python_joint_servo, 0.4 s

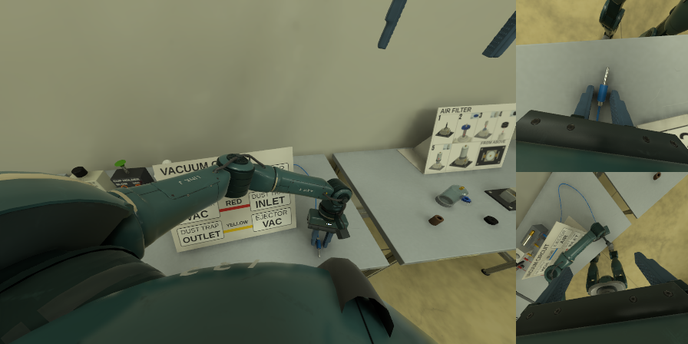R joints 147 8 -126 64 -31 100 -138, 451 -69 562, 0 0 -100, 0 -100 0, 110. L joints 64 -3 -97 56 -91 77 -108, 405 -63 15, -31 -6 -95, -22 98 1, 29. Torso joints 494. Base. Head 24 46. Camera 103 33 603, 64 28 -72, 40 -92 0
right.servo_j([2.570, 0.145, -2.193, 1.118, -0.544, 1.740, -2.408])
right.gripper.move(0.110)
left.servo_j([1.125, -0.051, -1.699, 0.978, -1.583, 1.348, -1.893])
left.gripper.move(0.029)
torso.move(0.494)
base.move(0.000, 0.000, 0.000)
head.move(0.415, 0.799)

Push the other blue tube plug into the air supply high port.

right.servo_j([2.569, 0.143, -2.193, 1.116, -0.544, 1.741, -2.408])
left.servo_j([1.124, -0.050, -1.699, 0.979, -1.584, 1.347, -1.893])
left.gripper.move(0.000)
head.move(0.414, 0.797)
